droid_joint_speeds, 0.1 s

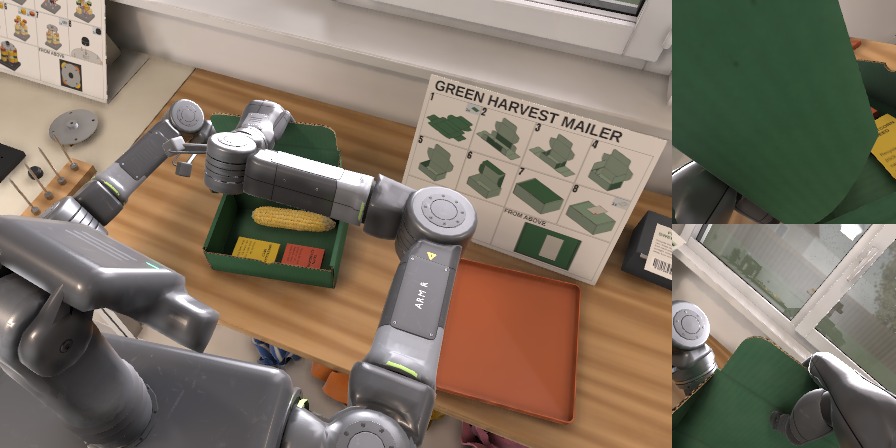R joints 85 10 -82 98 22 -90 82, 566 53 1001, 41 0 -91, 91 0 41, 8, tips 14 30 125, 22 53 125, 3 53 125, -13 53 121, -29 53 110. L joints 63 19 -51 47 100 -71 -75, 597 84 815, 2 -26 -97, -10 96 -26, 30, tips 16 -24 124, 21 -69 126, 4 -70 126, -12 -69 122, -27 -72 109. Torso joints 268. Base. Camera -73 -234 1728, 55 14 -83, 21 -98 -3

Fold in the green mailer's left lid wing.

[-0.04, 0.03, -0.23, 0.17, -0.50, -0.02, 0.26, 0.81, 0.000, 0.000, 0.000, 0.001, 0.015, 0.000, 0.000, 0.014, 0.000, 0.006, 0.013, 0.000, 0.005, 0.034, 0.000, 0.00, 0.00, 0.00, 0.00, 0.00, 0.00, 0.00, 0.69, 0.000, 0.000, 0.000, 0.000, 0.000, 0.000, 0.000, 0.000, 0.000, 0.000, 0.000, 0.000, 0.000, 0.000, 0.000, 0.001, 0.000, 0.000, 0.00]
